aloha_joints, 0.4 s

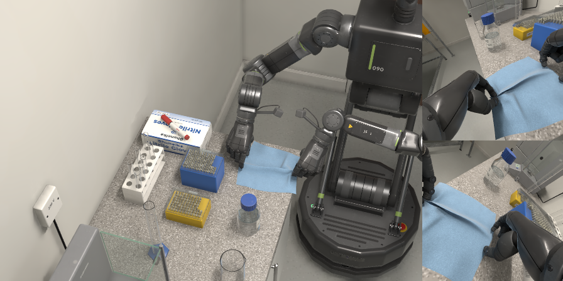R joints 1 43 15 120 42 -85 12, 404 -401 20, 0 0 -100, 100 -3 0, 25, tips 15 19 124, 15 75 125, 6 44 74, -10 40 66, -21 39 60. L joints 67 -6 -88 90 26 -79 103, 405 -227 15, -2 -37 -93, -100 3 1, 0, tips 16 -40 123, 17 -54 124, 7 -45 62, -10 -43 56, -22 -42 51. Torso joints 300. Camera 1657 -26 1650, -61 -24 -76, -32 95 -4
[1.173, -0.113, -1.533, 1.579, 0.462, -1.379, 1.803, 0.00, 0.016, -0.040, 0.123, 0.017, -0.054, 0.124, 0.007, -0.045, 0.062, -0.010, -0.043, 0.056, -0.022, -0.042, 0.051, 0.017, 0.753, 0.265, 2.099, 0.735, -1.475, 0.208, 0.26, 0.015, 0.019, 0.124, 0.015, 0.075, 0.125, 0.006, 0.044, 0.074, -0.010, 0.040, 0.066, -0.021, 0.039, 0.060, 0.300]

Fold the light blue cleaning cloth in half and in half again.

[1.175, -0.113, -1.532, 1.580, 0.464, -1.380, 1.801, 0.00, 0.017, -0.053, 0.118, 0.019, -0.042, 0.119, 0.007, -0.044, 0.063, -0.010, -0.042, 0.056, -0.022, -0.042, 0.051, 0.003, 0.745, 0.266, 2.097, 0.726, -1.460, 0.203, 0.27, 0.015, 0.018, 0.124, 0.015, 0.075, 0.125, 0.006, 0.044, 0.074, -0.010, 0.040, 0.066, -0.021, 0.039, 0.060, 0.300]
